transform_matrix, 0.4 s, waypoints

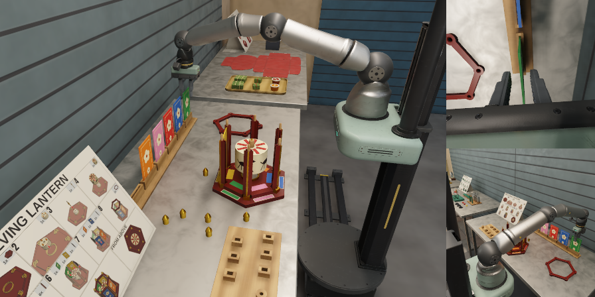R 757 -68 972, 1 0 -100, 100 1 1, 28. Base. Camera 319 1234 1514, 18 -84 -52, -98 -21 0
matrix: -0.005 1.000 0.013 0.757 1.000 0.005 0.003 -0.068 0.003 0.013 -1.000 0.972; gripper: 0.028
base: 0.000 0.000 0.000

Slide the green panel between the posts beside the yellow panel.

matrix: -0.011 1.000 0.020 0.757 1.000 0.011 0.000 -0.068 0.000 0.020 -1.000 0.972; gripper: 0.000
base: 0.000 0.001 0.000
